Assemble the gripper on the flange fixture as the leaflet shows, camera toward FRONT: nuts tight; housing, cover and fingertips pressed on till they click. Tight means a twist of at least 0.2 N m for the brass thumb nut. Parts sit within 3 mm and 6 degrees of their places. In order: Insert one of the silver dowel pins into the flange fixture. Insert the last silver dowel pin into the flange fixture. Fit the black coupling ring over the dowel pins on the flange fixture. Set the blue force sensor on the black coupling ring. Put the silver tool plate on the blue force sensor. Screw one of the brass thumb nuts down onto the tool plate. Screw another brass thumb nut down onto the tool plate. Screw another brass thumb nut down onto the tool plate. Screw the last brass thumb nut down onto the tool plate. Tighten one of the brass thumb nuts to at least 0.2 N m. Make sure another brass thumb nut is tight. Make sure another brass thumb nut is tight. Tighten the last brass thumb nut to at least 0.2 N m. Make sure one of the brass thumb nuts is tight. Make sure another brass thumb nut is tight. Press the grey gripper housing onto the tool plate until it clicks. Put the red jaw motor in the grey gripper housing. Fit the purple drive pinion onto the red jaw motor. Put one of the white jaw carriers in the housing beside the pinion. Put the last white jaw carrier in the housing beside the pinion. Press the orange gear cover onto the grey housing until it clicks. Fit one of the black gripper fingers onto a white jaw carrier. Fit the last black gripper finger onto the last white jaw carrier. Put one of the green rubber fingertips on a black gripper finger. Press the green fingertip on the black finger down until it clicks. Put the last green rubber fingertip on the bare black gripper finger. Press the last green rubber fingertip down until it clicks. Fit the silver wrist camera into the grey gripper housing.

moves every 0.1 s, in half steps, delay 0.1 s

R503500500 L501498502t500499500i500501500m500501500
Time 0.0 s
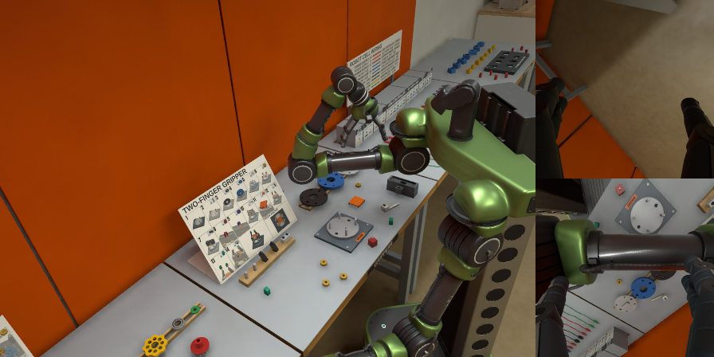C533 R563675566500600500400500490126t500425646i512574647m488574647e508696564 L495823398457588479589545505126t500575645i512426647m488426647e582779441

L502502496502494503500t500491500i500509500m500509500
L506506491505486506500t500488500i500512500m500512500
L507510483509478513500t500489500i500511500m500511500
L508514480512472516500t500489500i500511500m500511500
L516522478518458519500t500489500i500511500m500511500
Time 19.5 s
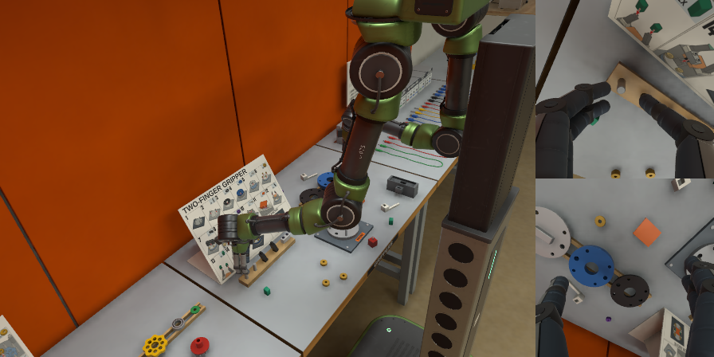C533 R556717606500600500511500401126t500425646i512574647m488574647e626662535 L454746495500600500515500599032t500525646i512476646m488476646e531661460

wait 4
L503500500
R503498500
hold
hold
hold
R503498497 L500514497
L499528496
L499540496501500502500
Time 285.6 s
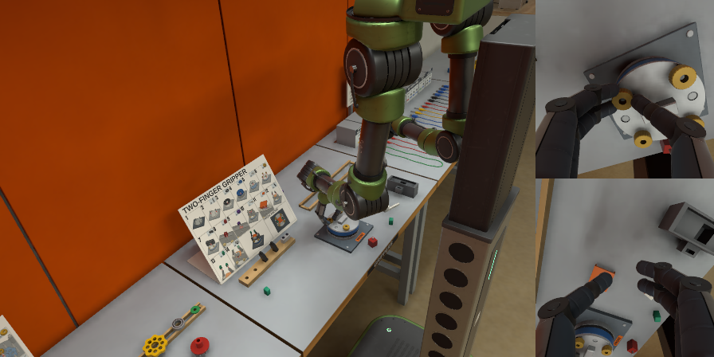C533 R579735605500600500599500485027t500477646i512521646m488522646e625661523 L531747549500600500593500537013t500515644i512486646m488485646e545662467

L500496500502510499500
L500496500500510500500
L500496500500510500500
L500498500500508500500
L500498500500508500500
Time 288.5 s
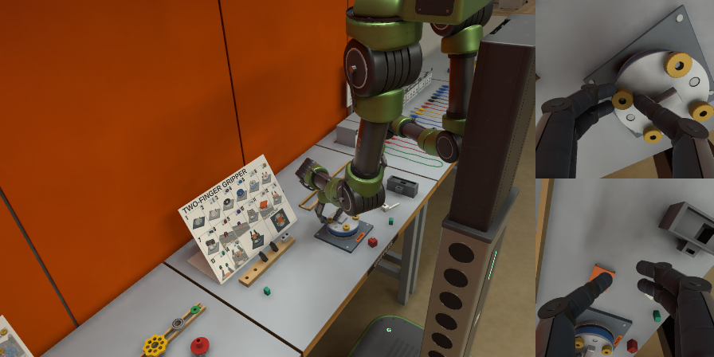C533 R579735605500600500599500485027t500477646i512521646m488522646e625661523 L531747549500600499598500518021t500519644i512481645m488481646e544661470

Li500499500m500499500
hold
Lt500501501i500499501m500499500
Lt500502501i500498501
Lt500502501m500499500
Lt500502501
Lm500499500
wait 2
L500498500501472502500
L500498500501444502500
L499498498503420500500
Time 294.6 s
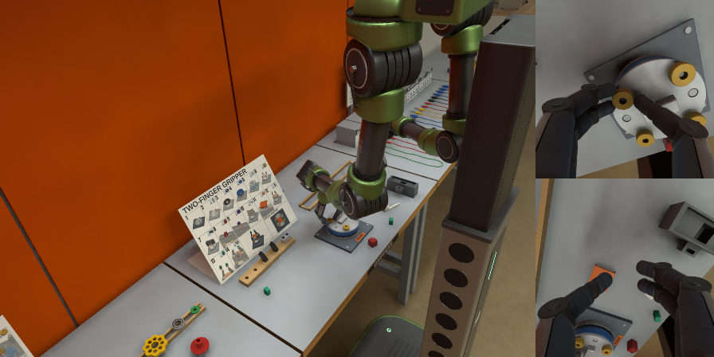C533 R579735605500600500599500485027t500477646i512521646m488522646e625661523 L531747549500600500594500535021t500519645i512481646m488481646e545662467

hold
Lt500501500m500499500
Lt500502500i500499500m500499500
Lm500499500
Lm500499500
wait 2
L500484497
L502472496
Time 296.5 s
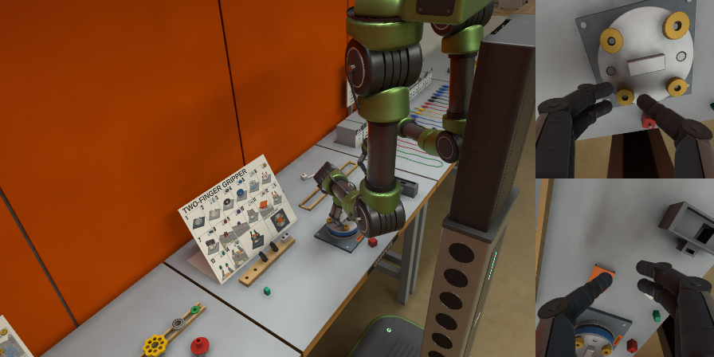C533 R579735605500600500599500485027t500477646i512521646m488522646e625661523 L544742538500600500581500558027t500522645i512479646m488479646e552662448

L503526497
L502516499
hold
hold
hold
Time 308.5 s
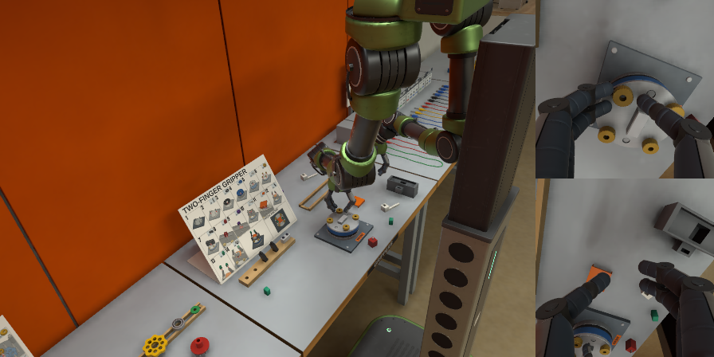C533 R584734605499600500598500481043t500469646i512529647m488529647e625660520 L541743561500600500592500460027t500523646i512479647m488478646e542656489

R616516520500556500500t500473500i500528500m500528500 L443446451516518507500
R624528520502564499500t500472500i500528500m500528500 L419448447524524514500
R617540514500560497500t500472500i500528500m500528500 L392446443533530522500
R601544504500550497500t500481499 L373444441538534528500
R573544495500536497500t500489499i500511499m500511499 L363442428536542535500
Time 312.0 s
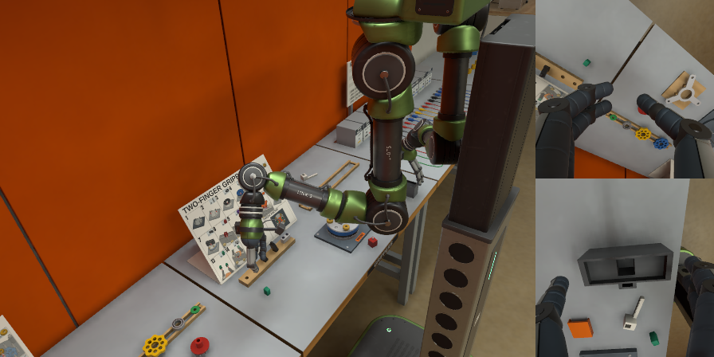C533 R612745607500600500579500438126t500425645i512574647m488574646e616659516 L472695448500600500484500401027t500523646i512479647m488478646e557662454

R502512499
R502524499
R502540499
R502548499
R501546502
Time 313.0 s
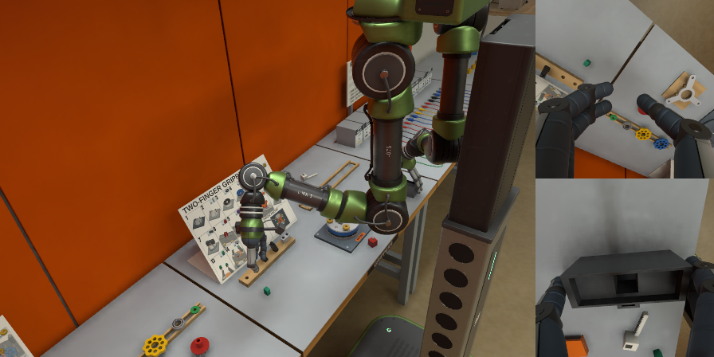C533 R612755607500600500579500438126t500425645i512574646m488574646e616660520 L472695448500600500484500401027t500523646i512479647m488478646e557662454

hold
Rt500505500i500495500m500495500
hold
Ri500495500m500495500
Rt500506503i500496502m500496502
Rt500520505i500486504m500486504
Rt500535505i500474505m500474505
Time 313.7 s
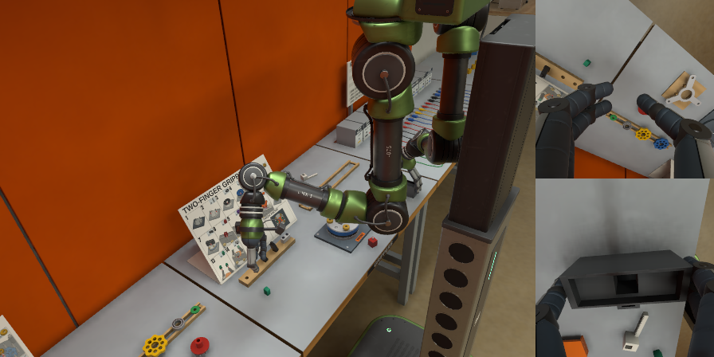C533 R612755607500600500579500438122t500430646i512569647m488569647e616660520 L472695448500600500484500401027t500523646i512479647m488478646e557662454

Rt500538504i500470505m500470505
Rt500537502i500469504m500468504
Ri500468504
hold
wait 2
R500486500
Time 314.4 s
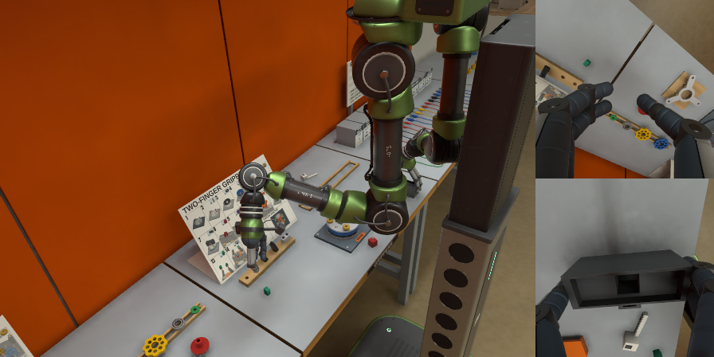C533 R612755607500600499579499438116t500435646i512568647m488568647e616660520 L472695448500600500484500401027t500523646i512479647m488478646e557662454

R500474500501498502500
R494456499501484502500
R485446497501466502500
R468438490500436500500 L502498499
R452436479500408500500
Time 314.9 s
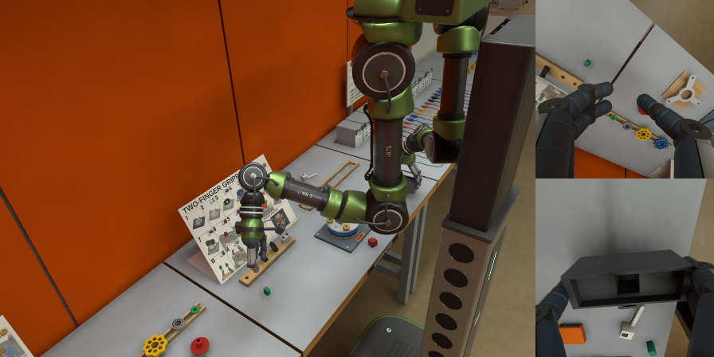C533 R610747607500600500587500451116t500435646i512568647m488568647e616660519 L472695448500600500484500401027t500523646i512479647m488478646e557662454

R438438465500388500500
R429442450500378500500
R418446427498374501500
R410450408498376501500
R404454390498386501500
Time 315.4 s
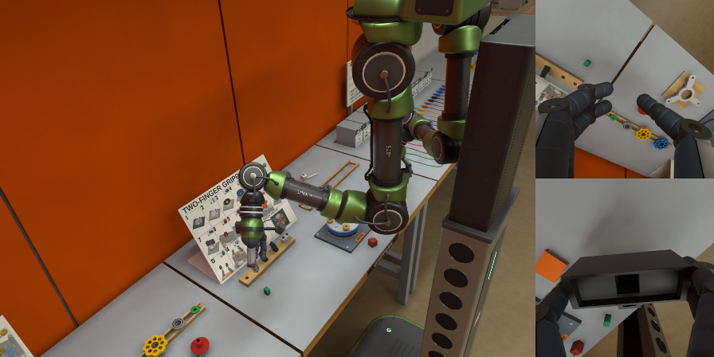C533 R595736597501600501596499529116t500435646i512568647m488568647e622660518 L472695448500600500484500401027t500523646i512479647m488478646e557662454

R401460380498398501500
R397464375497416500500
R394470372497434500500
R388474374498458501500
R384480378498476501500
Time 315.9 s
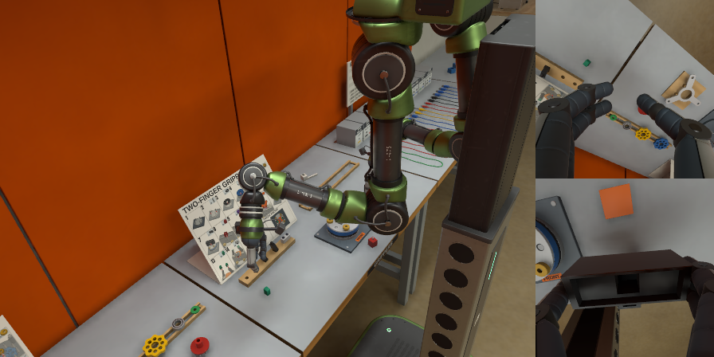C533 R574730573502600502565498576116t500435646i512568647m488568647e637658518 L472695448500600500484500401027t500523646i512479647m488478646e557662454

R374488386
R369496395497496503500
R373510410
R384520426 L500500500
R413530449
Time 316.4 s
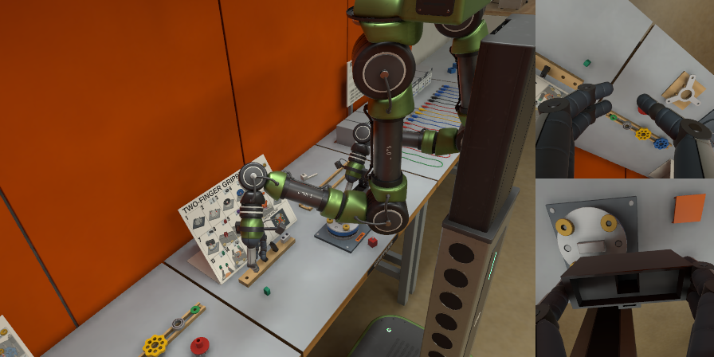C533 R550730554502600501561498579116t500435646i512568647m488568647e638660533 L472695448500600500484500401027t500523646i512479647m488478646e557662454

R442534470
R472526484
hold
hold
hold
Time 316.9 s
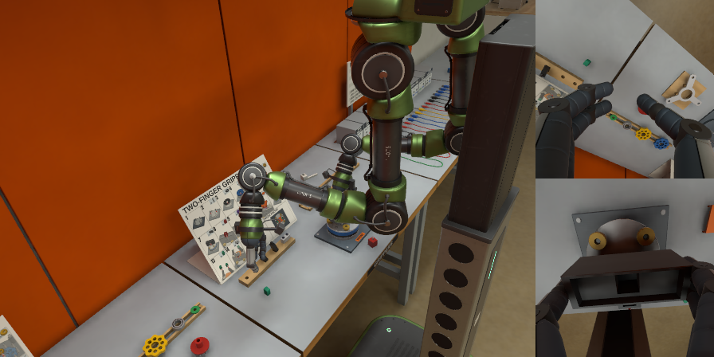C533 R542734550501600500562499579116t500435646i512568647m488568647e633662536 L472695448500600500484500401027t500523646i512479647m488478646e557662454

hold
hold
R500500500
R497500497502500499500
R496504495502498499500
R496506495
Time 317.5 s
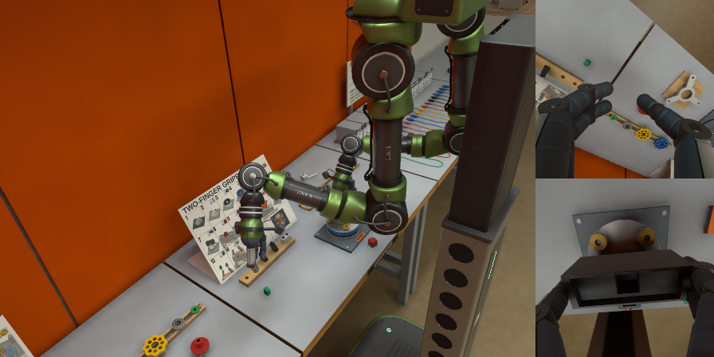C533 R542735549501600501562499579116t500435646i512568647m488568647e633662537 L472695448500600500484500401027t500523646i512479647m488478646e557663454

R499510498
R502512499
R502512499
R502514499
R502512499
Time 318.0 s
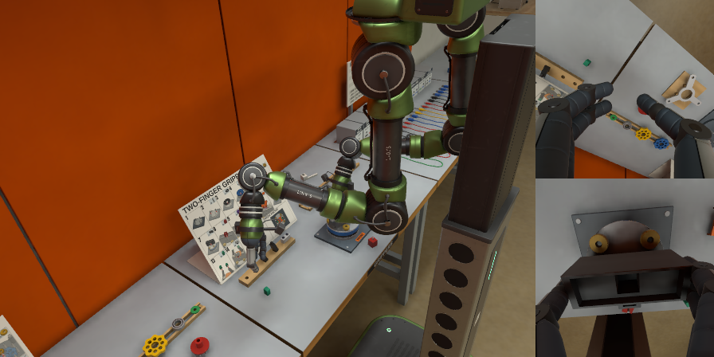C533 R541738549501600501561498579116t500435646i512568647m488568647e632662537 L472695448500600500484500401027t500523646i512479647m488478646e557663454

R502512499
R503512500
R503514500500500500500
R501512502
R500512500
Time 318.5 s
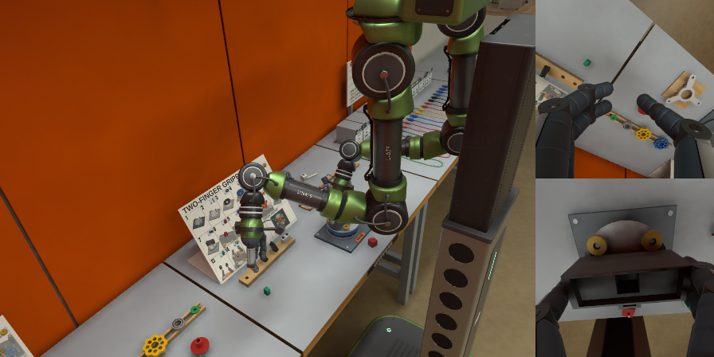C533 R542741549502600501561498579116t500435646i512568647m488568647e631662537 L472695448500600500484500401027t500523646i512479647m488478646e557663454

R500510500
Rt500533503i500467504m500468504
hold
hold
hold
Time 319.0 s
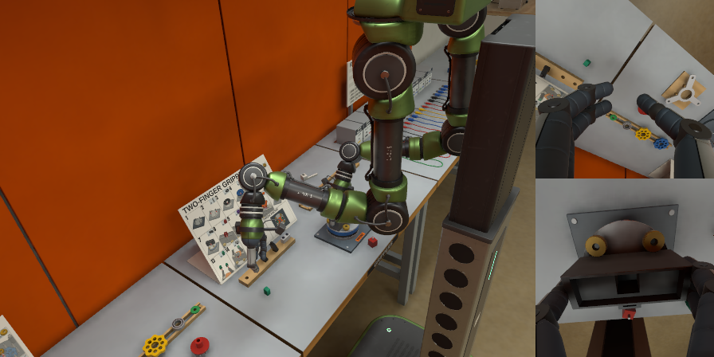C533 R542741549502600501561498579116t500435646i512568647m488568647e631662538 L472695448500600500484500401027t500523646i512479647m488478646e557662454

R500498500
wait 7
R500500500t500523503i500477504m500477504
R500504500t500507502i500493502m500493502
R500506500t500499500i500501500m500501500
Rt500498500i500502500m500502500
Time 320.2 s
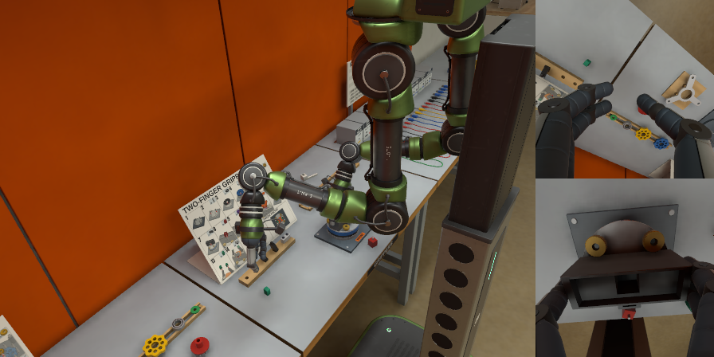C533 R542741549502600501561498579120t500433646i512570646m488570646e631662538 L472695448500600500484500401027t500523646i512479647m488478646e557662454

Rt500498501i500502501m500502501
Rt500496501i500501501m500501501
Rt500494500i500501501m500501501
Rt500494499
R503498500t500495499
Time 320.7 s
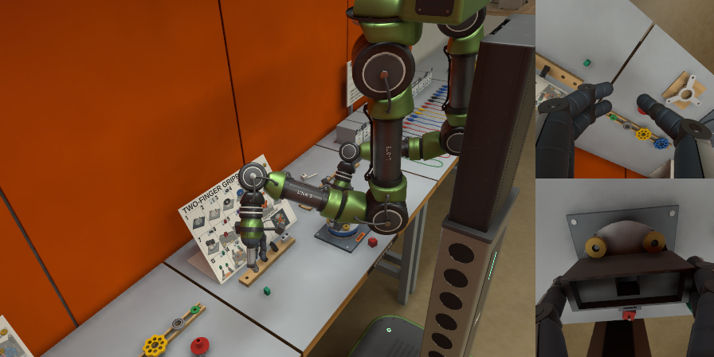C533 R541742549502600501561498579126t500425646i512576646m488576646e631662538 L472695448500600500484500401027t500523646i512479647m488478646e557663454

R503488500t500499500
R502474499i500497502
R502456499m500498501
R502446499t500501500i500499500
R503448500
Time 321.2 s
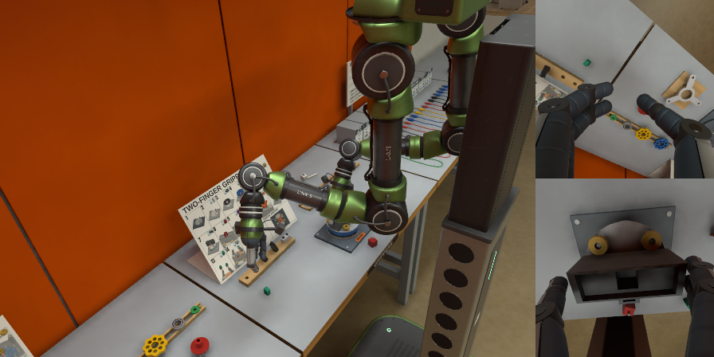C533 R541736549501600501561498579126t500424645i512573647m488574647e632662537 L472695448500600500484500401027t500523646i512479647m488478646e557663454

R503458500
R504474499
R503486497m500501500
hold
hold
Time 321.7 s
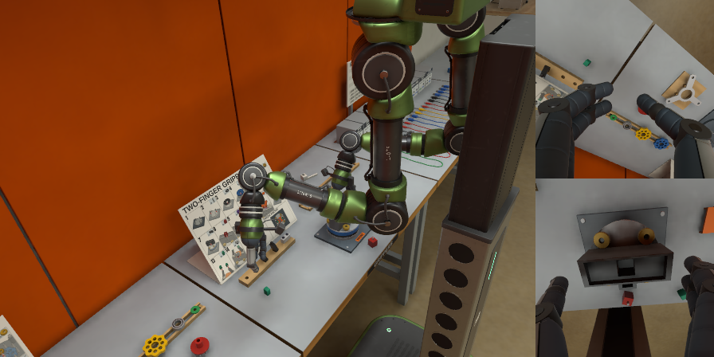C533 R542731549502600501561498579126t500425645i512574647m488575647e633662537 L472695448500600500484500401027t500523646i512479647m488478646e557663454

hold
R511492491500504500500t500505500i500495500m500494500
R525488483500510500500t500512500i500488500m500487500
R553496460501522502500t500512500i500488500
R579514439500532503500t500511500i500489500m500491499
R602540423500540503500t500511500i500489500m500491499
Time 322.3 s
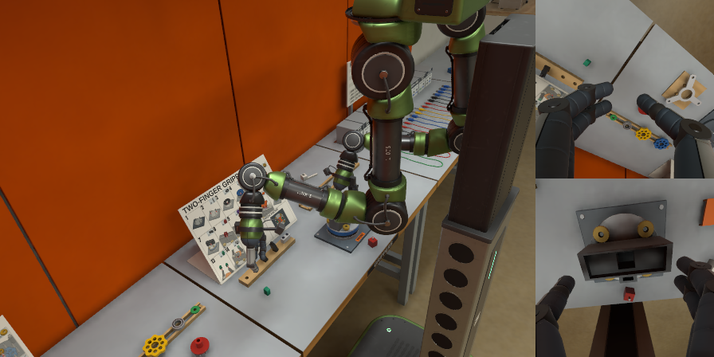C533 R546730546502600501566498575109t500436646i512562647m488562647e641660536 L471695448500600500484500401027t500523646i512479647m488478646e557663454

R608560418498542504500t500512500i500489500m500490500
R597574427500538503500t500511500i500489500m500489500
R579580442498530504500t500511500i500489500m500488500
R552574463500520503500t500511500i500489500m500489500
R529560479498512501500t500511500i500489500m500489500
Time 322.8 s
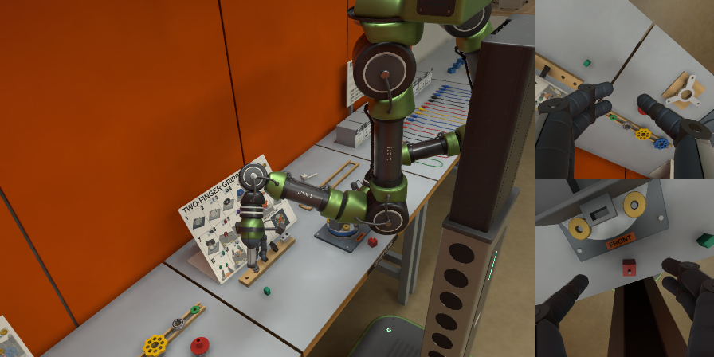C533 R564743531500600500583500556078t500452646i512546647m488547647e659654543 L472695448500600500484500401027t500523646i512479647m488478646e557663454

R512538490t500512500i500488500m500488500
Rt500512500i500488500m500488500
R503506497t500510500i500490500m500489500
Rt500509498i500493499m500493499
Rt500503500i500497500m500497500
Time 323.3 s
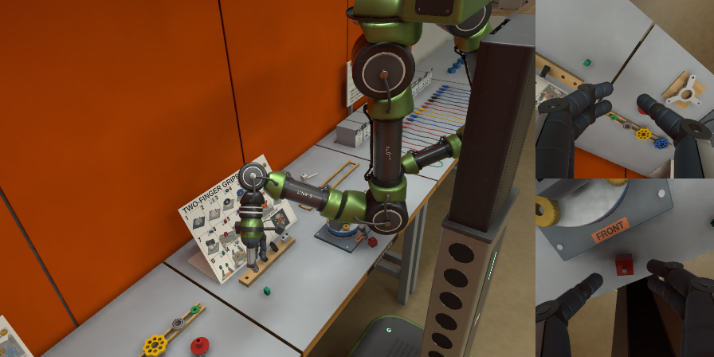C533 R567749529500600500585500552045t500469646i512530647m488531647e658654544 L472695448500600500484500401027t500523646i512479647m488478646e557663454

Rt500508498i500493498m500493498
R500504500502500499500t500499501i500499500m500499500
R499514498505500496500
R499526498505500493500
R499538498504500492500
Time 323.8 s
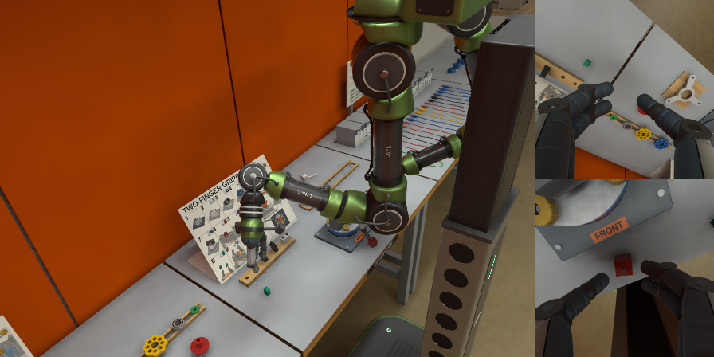C533 R567750529501600501585498552039t500472646i512527646m488528646e657655545 L472695448500600500484500401027t500523646i512479647m488478646e557663454

R499540498504500492500
R499538498503500495500i500501500
R502526499
R502516499502500499500
hold
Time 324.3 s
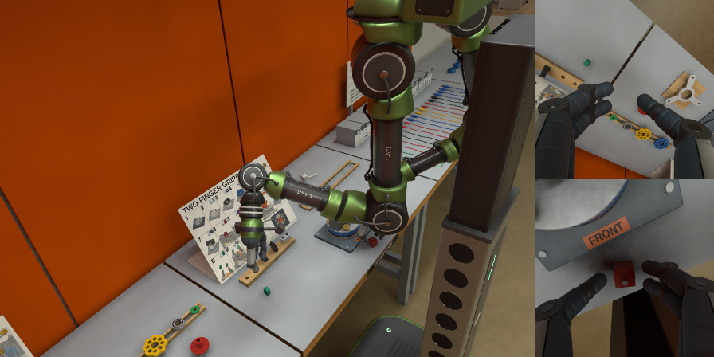C533 R566757529505600503585494552040t500471646i512528646m488528646e652657545 L472695448500600500484500401027t500523646i512479647m488478646e557663454

hold
hold
Rt500505500i500496500m500496500
Rt500506500i500495500
Rm500495500
Rt500506500i500495500m500495500
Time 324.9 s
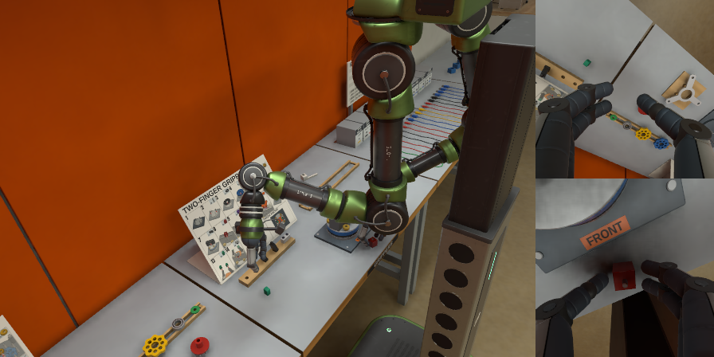C533 R567758529506600504585493552033t500475646i512525646m488525646e652657545 L472695448500600500484500401027t500523646i512479647m488478646e557663454

Rt500506500i500495500m500496500
Rt500506500m500496500
Rt500506500i500495500m500496500
Rt500501500i500495500m500496500
Rt500502499i500499500m500499500
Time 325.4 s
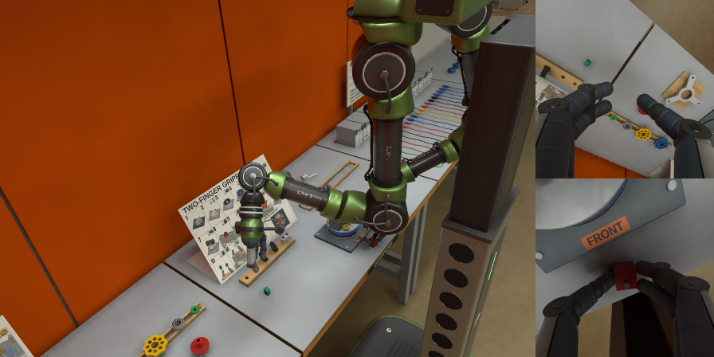C533 R567758529506600504585493552022t500481646i512519647m488520647e652657545 L472695448500600500484500401027t500523646i512479647m488478646e557662454

Rt500505498i500497499m500497499
Rt500510496i500495498m500496498
Rt500510496i500494497m500494498
hold
Ri500493498m500493498
hold
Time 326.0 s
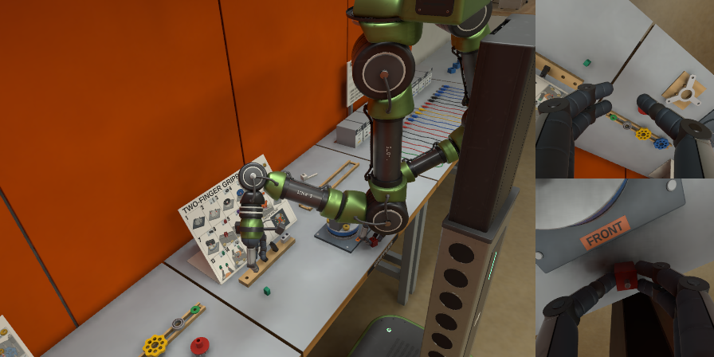C533 R567758529506600504585493552020t500483645i512520646m488520646e652657545 L472695448500600500484500401027t500523646i512479647m488478646e557663454

hold
R500494500
R501484502
R497456505500498500500
R489426512500494500500
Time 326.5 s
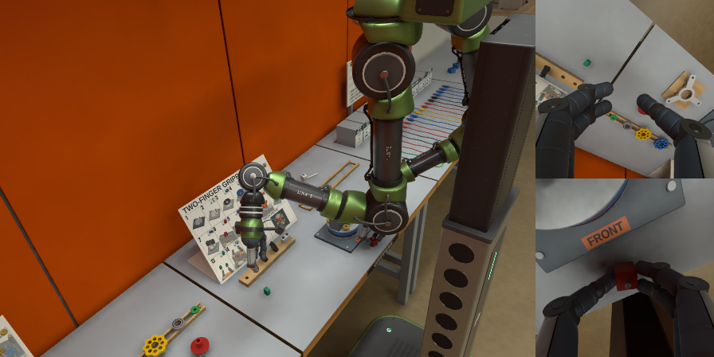C533 R566757529505600504585493552020t500483645i512520647m488520646e653656545 L472695448500600500484500401027t500523646i512479647m488478646e557663454

R470396527500486500500
R447380543500478500500
R424380562500468500500
R409394576500462500500
R406422581500460500500
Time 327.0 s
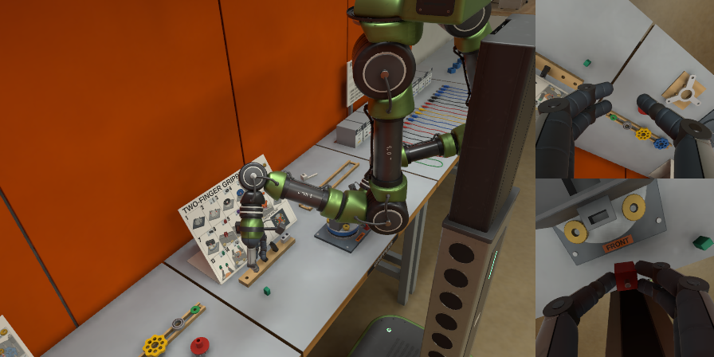C533 R558736536505600504578494563020t500483645i512520647m488520646e650657538 L472695448500600500484500401027t500523646i512479647m488478646e557663454

R412450576500464500500
R432480560502472499500
R455500539502480499500
R478508520
hold
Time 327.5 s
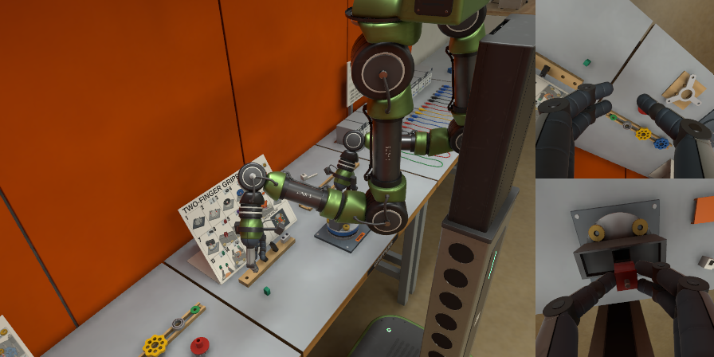C533 R543729549504600505563493578020t500483645i512520647m488520646e634661537 L471695448500600500484500401027t500523646i512479647m488478646e557663454

hold
hold
hold
hold
R499500498502500499500t500507498i500492497
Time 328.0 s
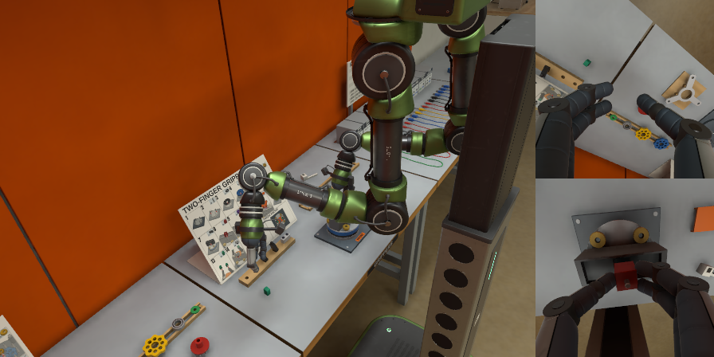C533 R542730550504600505562493578020t500483645i512520647m488520646e633662537 L472695448500600500484500401027t500523646i512479647m488478646e557663454

R495502497502502496500
R495508497
R497512497
R502514499
R503512500
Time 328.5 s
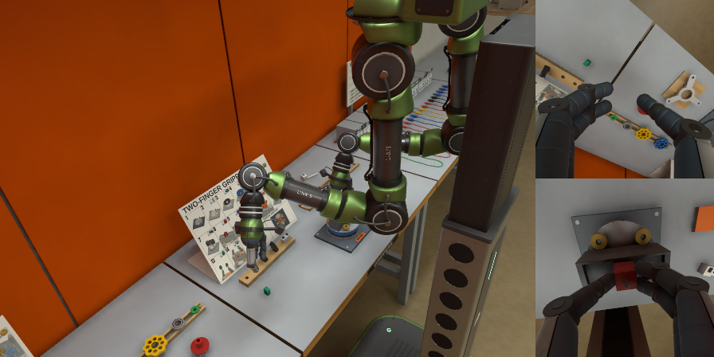C533 R541731549506600506562491578020t500482645i512519646m488519646e632662538 L472695448500600500484500401027t500523646i512479647m488478646e557663454

R503510500
R503510500
R502508499
R502508499
hold
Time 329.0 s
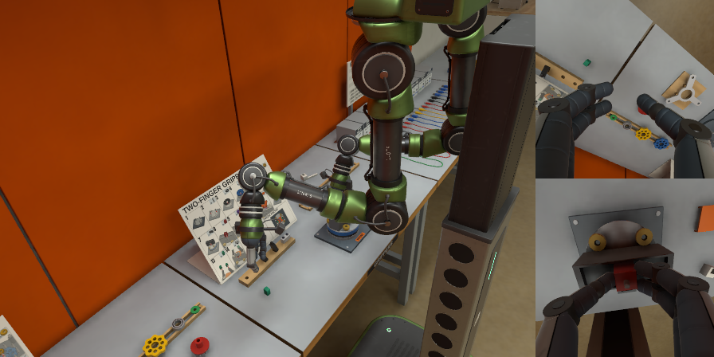C533 R541733549506600506562491578020t500483645i512519646m488519646e632662538 L472695448500600500484500401027t500523646i512479647m488478646e557662454

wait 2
R502500499
R502496499
R503496500499502498500
R503496500496502498500
hold
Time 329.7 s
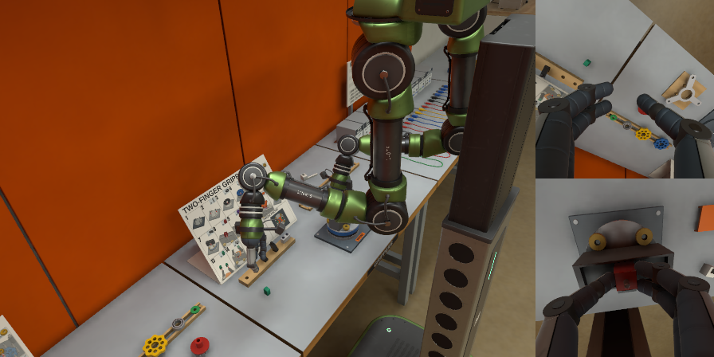C533 R542733549507600505563492577020t500483645i512519646m488519646e631662538 L472695448500600500484500401027t500523646i512479647m488478646e557663454

R503498500
R503500500500502500500
R503502500
R502504499
R502504499
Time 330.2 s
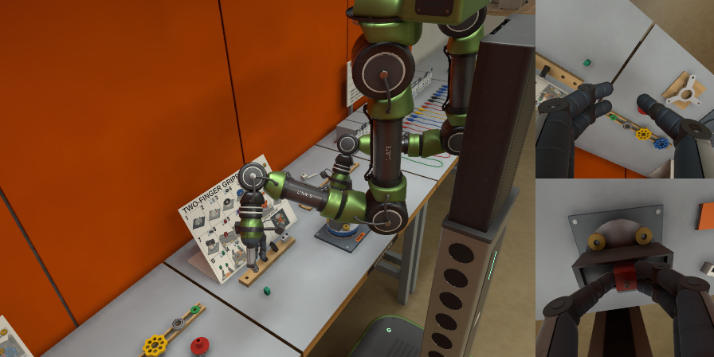C533 R542733549507600505564492577020t500483645i512519646m488519646e631662538 L472695448500600500484500401027t500523646i512479647m488478646e557662454

R502504499
R502504499
hold
hold
hold
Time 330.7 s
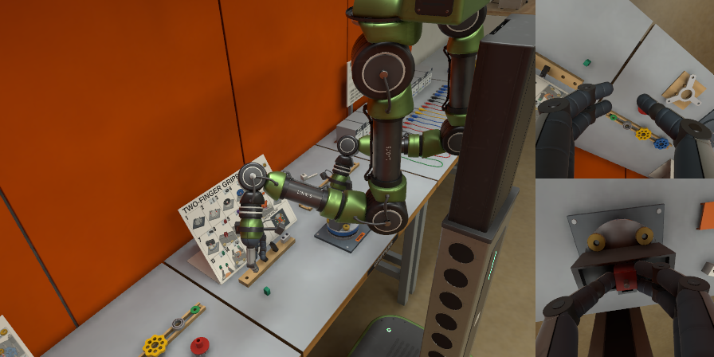C533 R542734549507600505564492577020t500483645i512519646m488519646e631662538 L472695448500600500484500401027t500523646i512479647m488478646e557663454

hold
Rt500504499i500497499m500496499
Rt500501500i500499500m500499500
Rt500498500i500502500m500502500
Rt500497500i500503500m500503500
hold
Rt500498500
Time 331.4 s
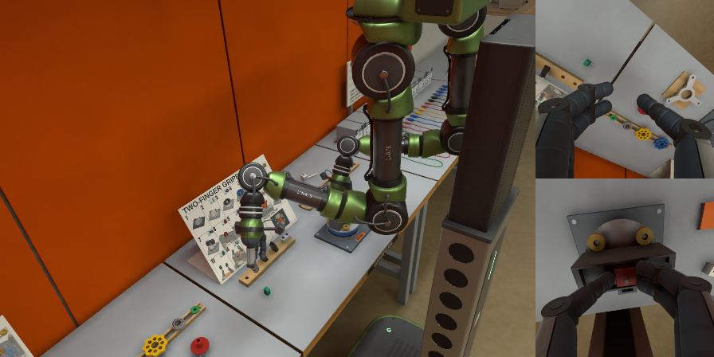C533 R542734549507600505564492577025t500480646i512522646m488522646e631662538 L472695448500600500484500401027t500523646i512479647m488478646e557662454

Rt500498500i500499500m500499500
Rt500498500i500499500m500499500
R503492500
R503482500i500500501
R495470509500504500500
R480464526500510500500m500501500
